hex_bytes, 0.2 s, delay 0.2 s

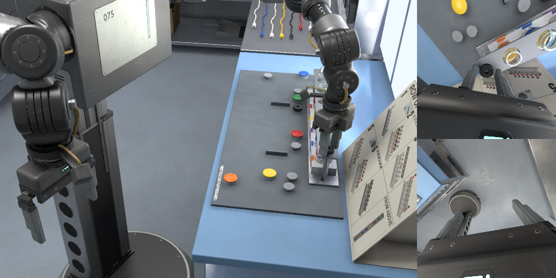R -240 596 628, 0 100 0, -54 0 -84, 110. L 314 788 1077, 0 100 0, 75 0 66, 39. Base. Camera 915, 0 58 82, 100 0 0

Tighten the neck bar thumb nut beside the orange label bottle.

80080080080080080000080480A8038017FF655A61800800800
